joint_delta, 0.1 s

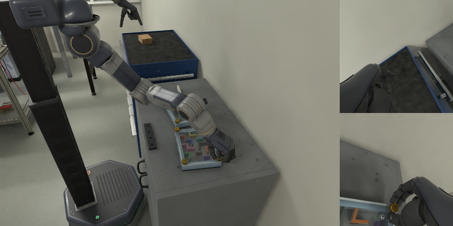R joints 14 40 61 84 -13 -73 -37, 411 -584 49, -1 0 -100, 75 -66 0, 16, tips 15 31 125, 24 62 125, 6 62 126, -10 40 67, -22 39 59. L joints 87 93 -65 122 88 -77 30, 402 291 302, 0 0 -100, -99 12 0, 71, tips 15 12 123, 15 -104 124, 6 -44 74, -9 -41 66, -21 -39 60. Torso joints 690. Base. Camera 17 -979 643, 36 72 -60, 90 -44 0

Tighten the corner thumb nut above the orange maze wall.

R500500500500500500500484t500506498i500495499m500496499r499500499l500500500 L500500500500500500500499t500500501i500498500m500500500r500500500l500500500 B500500500
